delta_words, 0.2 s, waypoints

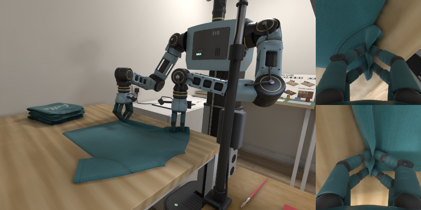R -163 254 850, 0 100 0, -68 0 -74, 0, tips 19 0 130, 19 16 129, -19 11 128, -19 -5 128. L 96 250 711, 0 100 0, 18 0 98, 0, tips 19 7 131, 19 -9 131, -19 -6 127, -19 11 128. Base. Camera 1114, 1 21 98, 100 -4 0

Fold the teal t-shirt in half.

R right 8 up 6 away 9 tipaway 0 close 1t500524483i500462476m500468479r500531477 L right 8 up 10 away 8 tipaway 0t500472481i500540469m500530478r500468477 B500500500
